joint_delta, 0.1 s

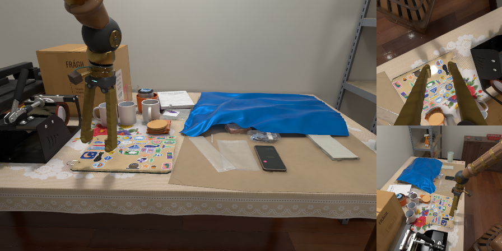R joints -33 17 126 19 37 -10, 516 391 104, -9 17 -98, -45 87 19, 63. Camera 244 -287 462, 64 65 -41, 72 -70 1

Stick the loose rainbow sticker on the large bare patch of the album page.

R540490492606552386517
